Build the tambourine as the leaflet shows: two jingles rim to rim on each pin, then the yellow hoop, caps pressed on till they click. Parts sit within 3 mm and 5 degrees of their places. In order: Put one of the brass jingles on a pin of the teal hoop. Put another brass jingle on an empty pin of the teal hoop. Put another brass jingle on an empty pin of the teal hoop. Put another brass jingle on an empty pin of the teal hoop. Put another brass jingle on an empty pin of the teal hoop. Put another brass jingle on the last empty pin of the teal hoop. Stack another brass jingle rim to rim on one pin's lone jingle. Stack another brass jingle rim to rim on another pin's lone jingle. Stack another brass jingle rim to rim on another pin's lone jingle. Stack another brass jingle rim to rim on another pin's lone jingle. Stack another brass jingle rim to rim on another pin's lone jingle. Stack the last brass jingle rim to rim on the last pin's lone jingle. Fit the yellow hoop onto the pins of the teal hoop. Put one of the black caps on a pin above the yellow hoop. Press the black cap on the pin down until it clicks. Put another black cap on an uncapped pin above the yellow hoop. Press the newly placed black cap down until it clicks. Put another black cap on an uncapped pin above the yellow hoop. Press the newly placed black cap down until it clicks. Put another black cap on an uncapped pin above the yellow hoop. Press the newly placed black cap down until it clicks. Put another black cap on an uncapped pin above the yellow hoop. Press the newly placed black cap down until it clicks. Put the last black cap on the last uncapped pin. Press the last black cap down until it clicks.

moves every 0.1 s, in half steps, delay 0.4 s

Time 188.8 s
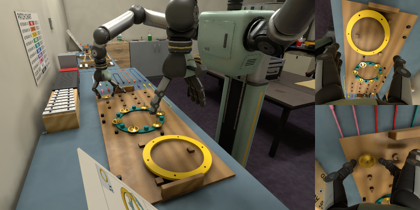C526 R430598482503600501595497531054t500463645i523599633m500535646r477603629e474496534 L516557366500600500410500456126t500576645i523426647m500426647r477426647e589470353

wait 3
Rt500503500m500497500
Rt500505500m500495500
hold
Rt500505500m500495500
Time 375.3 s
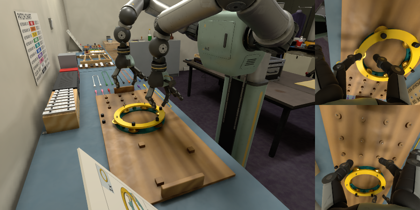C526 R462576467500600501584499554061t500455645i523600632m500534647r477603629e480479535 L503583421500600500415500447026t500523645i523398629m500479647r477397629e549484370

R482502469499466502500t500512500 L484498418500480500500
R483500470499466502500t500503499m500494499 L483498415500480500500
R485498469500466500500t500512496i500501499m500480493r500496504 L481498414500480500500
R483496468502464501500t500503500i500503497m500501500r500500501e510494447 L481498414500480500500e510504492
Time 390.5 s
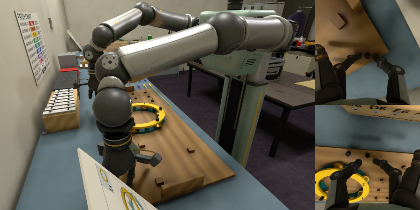C526 R439590429499600503449497586025t500477644i523603629m500520646r477601631e486496486 L481598328501600503467503406026t500523645i523400631m500479647r477398629e544509368

Lt500495500m500505500
Lt500495500m500505500
Lt500498499m500504499r500500501
Lt500495497i500500499m500508496r500502502
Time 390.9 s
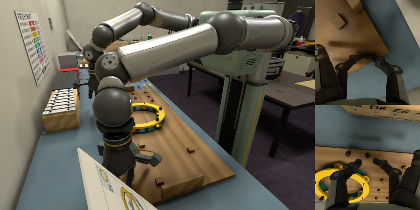C526 R439590429499600503449497586025t500477644i523603629m500520646r477601631e486496486 L481598328501600503467503406016t500518645i523400632m500485647r477398629e544509368

Lt500494497i500504503m500509495r500506505
Lt500492497i500506505m500510496r500506505
L507498504t500493498i500505504r500506505
Li500503502r500506505
Lr500507505
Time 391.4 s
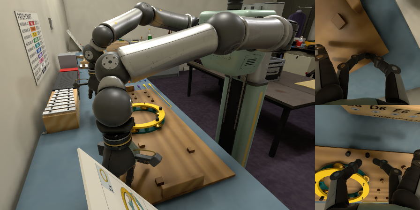C526 R439590429499600503449497586025t500477644i523603629m500520646r477601631e486496486 L481598328501600503467503406010t500515645i523401632m500488647r477398629e544509368

Lr500507505
Li500503502r500507504
Li500504502r500507504
hold
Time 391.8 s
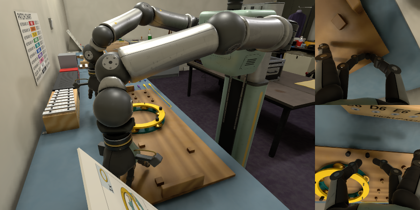C526 R439590429499600503449497586025t500477644i523603629m500520646r477601631e486496486 L482598328501600503467503406009t500514645i523408638m500488647r477405635e544509368

Lr500506503
Li500504502r500505503
L504498505i500505503
L504494505
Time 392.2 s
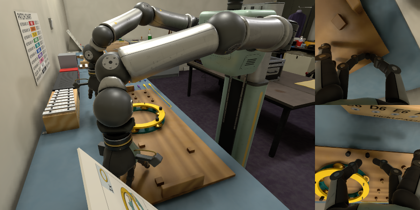C526 R439590429499600503449497586025t500477644i523603629m500520646r477601631e486496486 L482598328501600503467503406009t500514645i523412641m500488647r477414641e544509368

L504490505
L505486503
L505486503
L504488505
L506492506
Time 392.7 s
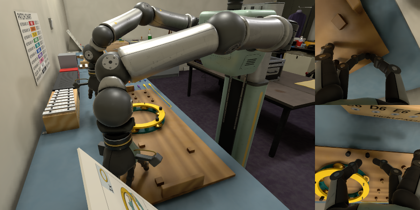C526 R439590429499600503449497586025t500477644i523603629m500520646r477601631e486496486 L482598328501600503467503406009t500514645i523417643m500488647r477419644e544509368

hold
hold
L504498505
hold
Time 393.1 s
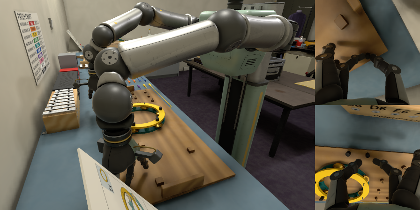C526 R439590429499600503449497586025t500477644i523603629m500520646r477601631e486496486 L482595328501600503467503406009t500514645i523418644m500488647r477419644e544507368

hold
L504496505
L504492505
L504484505
L504476505
L504468505
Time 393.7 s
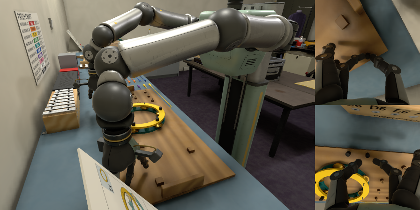C526 R439590429499600503449497586025t500477644i523603629m500520646r477601631e486496486 L482595328501600503467503406009t500514645i523418644m500488647r477419644e544507368

L506462506
L505458510
L505458518
L506472535
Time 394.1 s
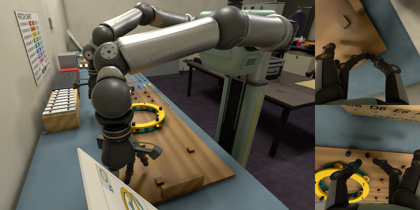C526 R439590429499600503449497586025t500477644i523603629m500520646r477601631e486496486 L482592328501600503467503406009t500514645i523418644m500488647r477419644e544505368

L507486552500498500500
L508496565
L508496569501496498500
L506496573500494500500
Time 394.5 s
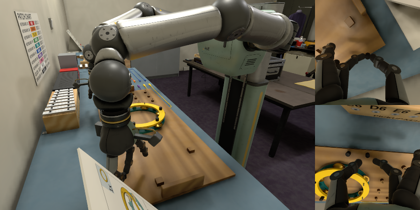C526 R439590429499600503449497586025t500477644i523603629m500520646r477601631e486496486 L481584330501600503467503406009t500514645i523418644m500488647r477419644e545500368

L505496574500494500500
L507498578500494500500
L505500584500494500500e502484504
L507500585503494499500e497484508
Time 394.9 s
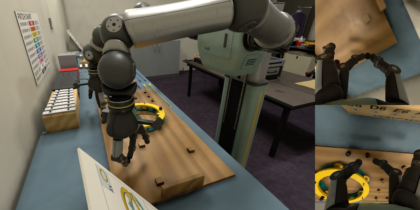C526 R439590429499600503449497586025t500477644i523603629m500520646r477601631e486496486 L483582342501600503468503405009t500514645i523418644m500488647r477419644e552495363

L505498584503494499500e495494508
L504500586500492500500e489502510
L501498587500492500500e484492518
L502498589503494499500e481486526
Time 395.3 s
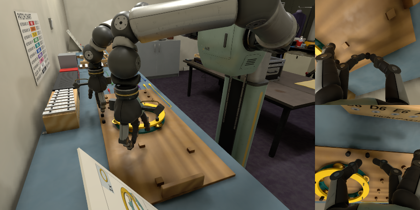C526 R439590429499600503449497586025t500477644i523603629m500520646r477601631e486496486 L483583358501600502473502404009t500514645i523418644m500488647r477419644e555492361

L505498589501494498500e479492525
L506498590500494500500e478500524
L505498589500494500500e476502523
L505498589500492500500
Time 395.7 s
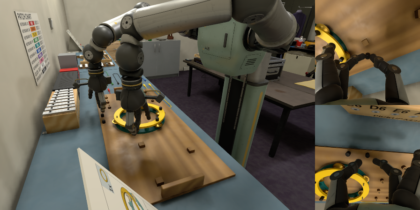C526 R439590429499600503449497586025t500477644i523603629m500520646r477601631e486496486 L484583374501600503478503403009t500514645i523418644m500488647r477419644e554490363

L505496584502492501500
L505496581502494501500e476488537
L504496579500494500500e474482545
L506496580500494500500e471492541
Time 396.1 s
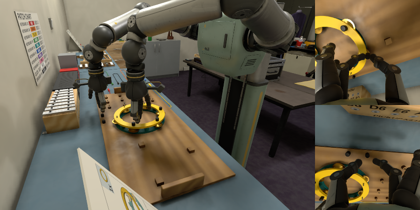C526 R439590429499600503449497586025t500477644i523603629m500520646r477601631e486497486 L485583396501600503483503402009t500514645i523418644m500488647r477419644e550488367

L505498577500494500500
L504500572500496500500
L502500570502496501500
L503498566
